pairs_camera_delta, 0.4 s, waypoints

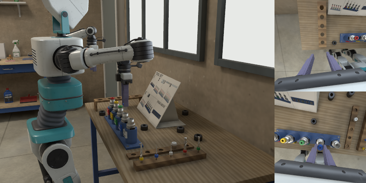R -63 62 1393, 1 97 24, 29 22 -93, 25. L -305 -156 1848, 1 97 24, 43 21 -88, 54. Base. Camera 580, -1 -97 -24

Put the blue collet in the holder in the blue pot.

R: position x=+0 y=+15 z=+2 rotation rx=+0.0 ry=+0.1 rz=+0.0 grip=-25 | L: position x=+0 y=+0 z=+0 rotation rx=-0.4 ry=+0.5 rz=-0.3 | base forward=+0 left=+0 turn_left=+0.0
